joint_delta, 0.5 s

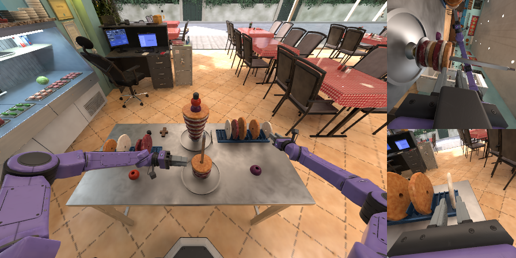R joints 62 64 89 65 95 -8 -1, 694 -515 102, 93 1 -37, 1 -100 0, 23. L joints 90 44 50 94 45 -60 -36, 468 44 157, -4 -100 -8, -3 -8 100, 23. Torso joints 778. Base. Head 0 45. Camera 132 0 717, 71 0 -70, 0 -100 0

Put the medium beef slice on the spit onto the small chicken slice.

R500500500500498500502500 L713466404434137404876500 B500500500
